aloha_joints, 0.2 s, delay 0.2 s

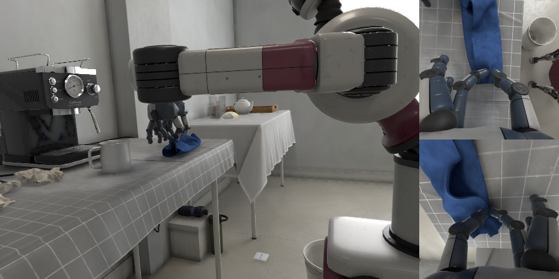R joints 132 18 84 47 -81 -94 29, 813 -191 781, -8 0 -100, 100 0 -8, 0, tips 0 -10 146, 23 78 145, 0 7 148, -23 79 144. L joints 127 26 96 83 104 70 -127, 730 -2 813, 3 -50 -86, -100 2 -4, 0, tips 0 9 146, 23 -78 145, 0 -8 147, -23 -78 145. Torso joints 14. Camera 245 823 948, 39 -91 -16, -92 -39 -5
[2.212, 0.448, 1.675, 1.444, 1.818, 1.213, -2.213, 0.00, 0.000, 0.009, 0.146, 0.023, -0.078, 0.145, 0.000, -0.008, 0.147, -0.023, -0.078, 0.145, 2.307, 0.314, 1.470, 0.820, -1.420, -1.636, 0.503, 0.00, 0.000, -0.010, 0.146, 0.023, 0.078, 0.145, 0.000, 0.007, 0.148, -0.023, 0.079, 0.144, 0.014]

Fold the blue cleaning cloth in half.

[2.211, 0.449, 1.675, 1.444, 1.818, 1.213, -2.214, 0.00, 0.000, -0.019, 0.129, 0.023, -0.078, 0.145, 0.000, 0.032, 0.120, -0.023, -0.078, 0.145, 2.366, 0.480, 1.482, 1.110, -1.415, -1.571, 0.624, 0.00, 0.000, 0.018, 0.129, 0.023, 0.078, 0.145, 0.000, -0.033, 0.118, -0.023, 0.078, 0.145, 0.015]
